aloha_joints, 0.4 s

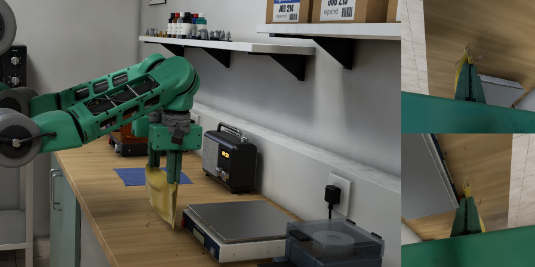R joints -12 -36 87 61 120 148 43, 408 -146 126, 0 0 -100, -100 0 0, 2. L joints -29 -20 79 53 120 148 58, 409 14 125, 0 0 -100, 100 -1 0, 2. Torso joints 278. Base. Camera 22 -1280 460, 36 92 -17, 93 -36 6
[-0.500, -0.345, 1.377, 0.932, 2.088, 2.582, 1.015, 0.02, -0.218, -0.626, 1.527, 1.064, 2.092, 2.579, 0.743, 0.02, 0.278, 0.000, 0.000, 0.000]

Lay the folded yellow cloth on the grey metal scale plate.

[-0.501, -0.342, 1.375, 0.931, 2.089, 2.581, 1.016, 0.00, -0.216, -0.626, 1.528, 1.063, 2.091, 2.580, 0.741, 0.00, 0.278, 0.008, -0.048, 0.000]
